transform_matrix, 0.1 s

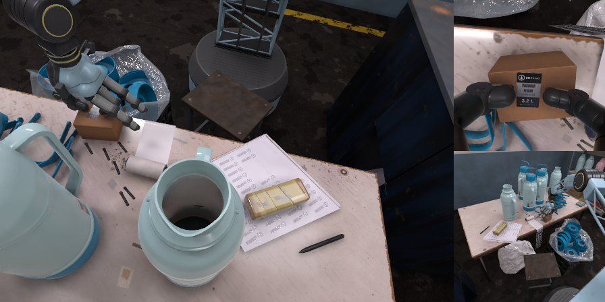R 858 -339 673, -1 0 -100, -3 100 0, 29, tips 0 -28 157, 30 124 157, 0 25 159, -30 123 158. Camera 1231 33 1237, -52 0 -85, -19 97 12
matrix: -0.999 -0.033 -0.005 0.858 -0.033 0.999 0.002 -0.339 0.005 0.002 -1.000 0.673; gripper: 0.029; thumb: 0.000 -0.028 0.157; index: 0.030 0.124 0.157; middle: 0.000 0.025 0.159; ring: -0.030 0.123 0.158

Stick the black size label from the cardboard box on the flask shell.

matrix: -0.999 -0.033 -0.005 0.857 -0.033 0.999 0.002 -0.339 0.005 0.002 -1.000 0.669; gripper: 0.025; thumb: 0.000 -0.025 0.156; index: 0.030 0.121 0.160; middle: 0.000 0.019 0.157; ring: -0.030 0.121 0.160
